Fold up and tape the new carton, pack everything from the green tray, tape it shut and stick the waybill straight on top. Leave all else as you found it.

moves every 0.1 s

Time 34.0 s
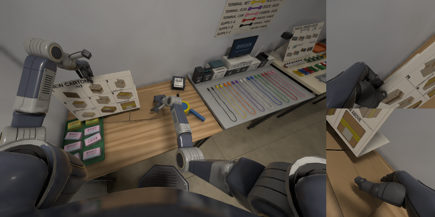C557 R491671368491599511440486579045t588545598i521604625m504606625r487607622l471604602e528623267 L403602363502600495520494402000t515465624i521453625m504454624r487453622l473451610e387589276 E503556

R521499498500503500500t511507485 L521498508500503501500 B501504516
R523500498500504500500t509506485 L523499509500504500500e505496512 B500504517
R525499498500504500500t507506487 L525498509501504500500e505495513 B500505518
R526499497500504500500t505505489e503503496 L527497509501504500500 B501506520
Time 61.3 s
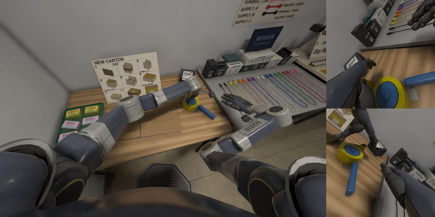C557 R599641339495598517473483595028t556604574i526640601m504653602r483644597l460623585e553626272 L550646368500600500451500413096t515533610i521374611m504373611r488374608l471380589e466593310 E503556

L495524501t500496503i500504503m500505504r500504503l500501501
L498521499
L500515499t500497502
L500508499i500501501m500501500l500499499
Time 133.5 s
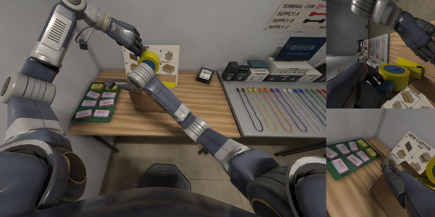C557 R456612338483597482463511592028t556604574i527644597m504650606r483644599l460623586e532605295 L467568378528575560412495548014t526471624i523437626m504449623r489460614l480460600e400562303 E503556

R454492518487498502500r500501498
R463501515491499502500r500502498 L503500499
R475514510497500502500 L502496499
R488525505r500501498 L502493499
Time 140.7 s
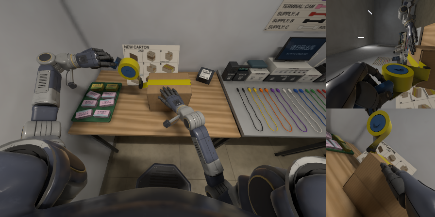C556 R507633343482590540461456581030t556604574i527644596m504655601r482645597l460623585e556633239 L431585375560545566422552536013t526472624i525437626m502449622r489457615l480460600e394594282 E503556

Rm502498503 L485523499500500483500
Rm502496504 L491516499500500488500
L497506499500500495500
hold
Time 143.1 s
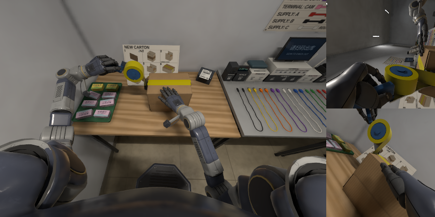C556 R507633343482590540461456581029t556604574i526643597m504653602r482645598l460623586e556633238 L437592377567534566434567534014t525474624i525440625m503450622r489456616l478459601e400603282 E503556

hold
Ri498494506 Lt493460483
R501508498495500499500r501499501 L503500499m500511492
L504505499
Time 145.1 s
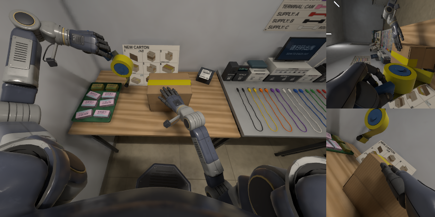C556 R507633343481590540461456581030t556604574i527644597m504654602r482645597l460623586e556633238 L431571376534568565407513534014t525475624i528441623m504451619r489458615l481462598e388573288 E503556

Rm501498500 L500495499500499501500
Ri499494506m501497501r499500500
Rm501500498r500497503
R501505499m501501498r500496504 L501498499500499498500
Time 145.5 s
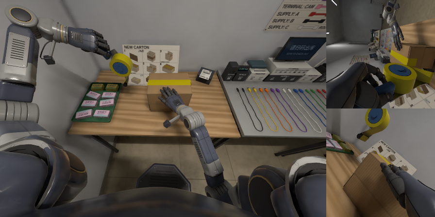C556 R507633343482590540461456581030t556604574i526644596m505654599r482646597l460623585e556633238 L431571376532569565407512533014t525475624i528441623m504451619r489458615l481462598e388572288 E503556

R501501498i499494507m500498504r500499501 L499500502499494494500
R500496498m499501501r500496504 L498503504499487490500e495514489
R499491499m499500502r500500499 L496505506498482486500
R500486498m499500501r500501497 L495506506498480483500
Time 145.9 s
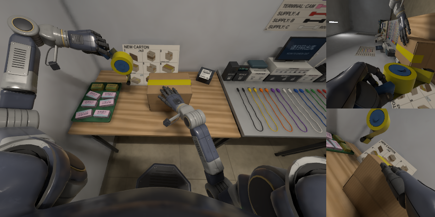C557 R506631342482591538461458582028t556604574i526640601m505654600r482641602l460623585e557633241 L430572378530566569405525516014t525475624i528441623m504451619r489458615l481462598e386578283 E503556

R500483497i499497503r500503494 L494509506499479482500
R500483498i501503496r500503495 L493511505499479481500
Ri501505495r500501498 L493513505499479481500e506534477
R501497498i501505494r500501499 L493515505500479481500e509533477
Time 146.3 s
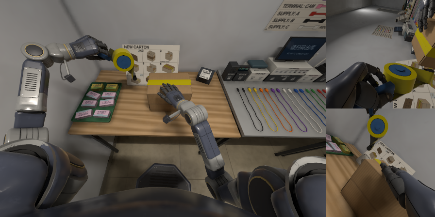C557 R506625342482591537461459583028t556604574i526641600m504654601r482644597l460623585e558633246 L426577382523560576415551486014t525475624i528441623m504451619r489458615l481462597e388593273 E503556

R501499498 L494517504500480480500e514535478
L495519503501480479500e519536479
L495522502501481479500
L495524500501482479500
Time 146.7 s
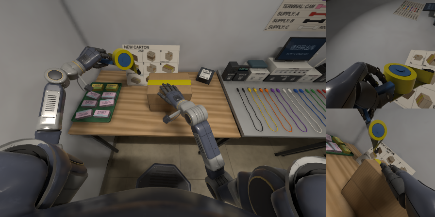C557 R506625342482591537461460583029t556604574i527643597m504653602r482644597l460623585e558633246 L422587384517554582442573464014t525476624i528441623m504451619r489458615l481462597e396608264 E503556

L496526499501482479500
L498527498501483478500
L500529496501484478500e536529482
L502530494501484478500
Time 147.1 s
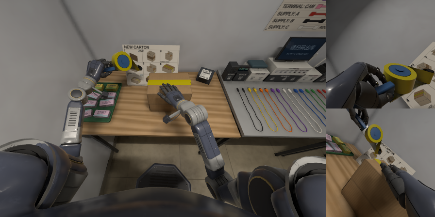C557 R506625342483591536461460583029t556604574i527643597m504653602r482645597l460623585e557633246 L420600384511549587480586454014t525476624i528441623m504451619r489458615l481462597e410622255 E503556

L504530493500484477500
L505530491499485477500
L507528490498486477500e530511485
L509526489498486477500e514504485
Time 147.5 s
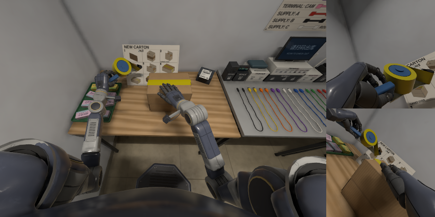C557 R506625342482591537461459583029t556604574i527643597m504653602r482645597l460623585e557633246 L422614381508547588521585452014t525476624i528441623m504451619r489458615l481462597e427630248 E503556

L509523487497485477500e513504487
L510524485495484477500
L511523483494485478500
L511523481494485479500
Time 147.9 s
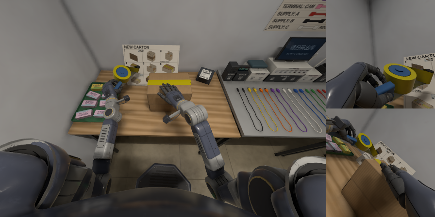C557 R506625342482591536461460583029t556604574i527643597m504653602r482645597l460623585e557633246 L426626375504551586560568457014t525476624i528441623m504451619r489458615l481462597e438633243 E503556

L511524480494484480500
L511527479493483481500
L511531477493483482500
L510533478494484484500
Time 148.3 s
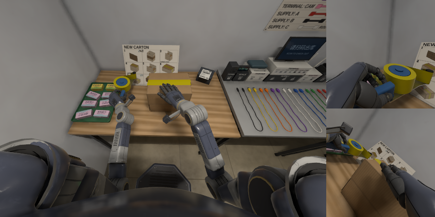C557 R506625342482591536461460583029t556604574i527643597m504653602r482645597l460623585e557633246 L430639366499560580586541470014t525475624i528441623m504451619r489459615l481462597e456633240 E503556

L508531482495487488500e528496496
L505527488497491492500
L502525494499495496500
L500523497
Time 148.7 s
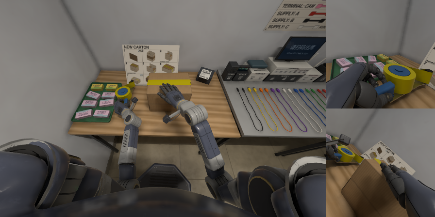C557 R506625342482591536461459583029t556604574i527643597m504653602r482645597l460623585e557633246 L433653361496565576594527481014t525475624i528441623m504451619r489459614l481463597e464631239 E503556

L500517498
L500511499
L500507500
L500504500
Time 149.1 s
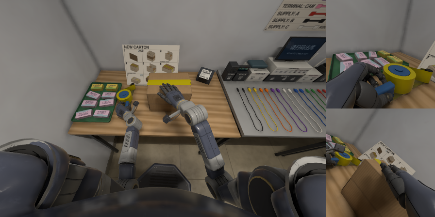C557 R506625342482591537461459583029t556604574i527643597m504653602r482645597l460623585e557633246 L433659361496565576594527481015t525476624i528441623m504451619r489459614l481463597e463632239 E503556

Ll502502497
Ll502503496
hold
Ll502503496
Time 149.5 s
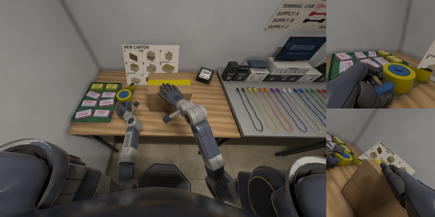C557 R506625342482591537461459583029t556604574i527643597m504653602r482645597l460623585e557633246 L433660361496565576594528481015t525476624i528441623m504451619r489459614l481464595e462632239 E503556

L500500498500500500500l502503496
hold
R499499500
hold
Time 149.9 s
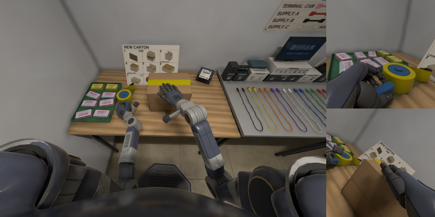C557 R506625342482591537461459583029t556604574i527643597m504653602r482645597l460623585e557633247 L433660361496564576594528481015t525476624i528441623m504451619r489459614l482464594e463632239 E503556

hold
Lt497463485i497509496m501509494r501507495
Lt495482496i499504499m501504498r501504498l501501499
Lt499500500i500499500m499500500r500499500l500499500
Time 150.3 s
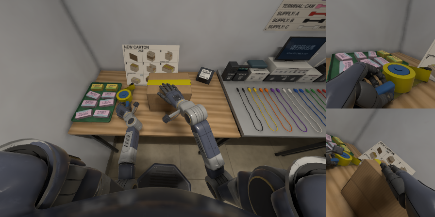C557 R506625342482591537461459583029t556604574i527643597m504653602r482645597l460623585e557633247 L433660361496564576594528481015t527476624i528441623m505451619r489460614l482464594e463632239 E503556

Lt498502500i500499500m499499500r500498500l499498501
Lt499502499i501497500m499497500r500497500l499498501
L500499499t499503499i501496500m500495500r500496500l498497502
Lt496506499i502488501m499485503r499485503l495485509
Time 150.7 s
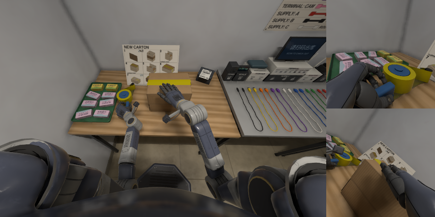C557 R506625342482591537461459583029t556604574i527643597m504653602r482645597l460623585e557633247 L433660361496565576594528481023t526480624i529437623m504447619r489455614l480461596e463632239 E503556

Lt492512500i498480502m499477505r499472506l492470514
Lt492511500i496480502m500475505r499468506l494465512
Lt494506501i495489501m501482503r500478504l497474506
Lt496501500i495497500m501490501r500485501l499482501
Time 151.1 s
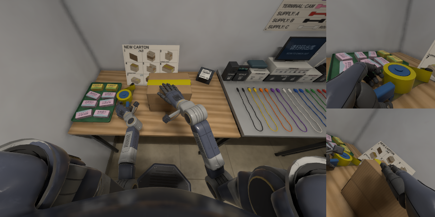C557 R506625342482591537461459583029t556604574i527643597m504653602r482645597l460623585e557633247 L433660361496565576594528481058t517491624i525417625m504420625r488422621l472424610e463632239 E503556

Li496500500l500489499
Lm500498500l501492499
hold
hold
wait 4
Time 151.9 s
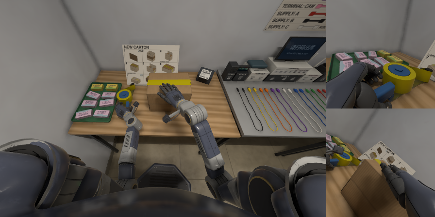C556 R506625342482591537461459583029t556604574i527643597m504653602r482645597l460623585e557633247 L433660361496565576594528481058t515490624i521417625m504417625r488417621l473414609e463632239 E503556

L500496499
L500492499
L500486498
L500479498
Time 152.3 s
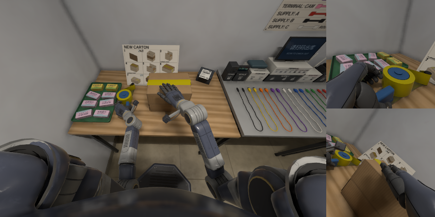C557 R506625342482591537461459583029t556604574i527643597m504653602r482645597l460623585e557633247 L433655361496565576594528481058t515490624i521417625m504417625r488417621l473414609e464631239 E503556

L500472499
L500467500
L500475500
L501489499
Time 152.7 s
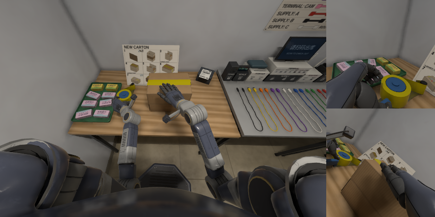C556 R506625342482591537461459583029t556604574i527643597m504653602r482645597l460623585e557633247 L433644361496565576594528481058t515490624i521417625m504417625r488417621l473414609e465631239 E503556

hold
hold
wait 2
L499500499
L498500499
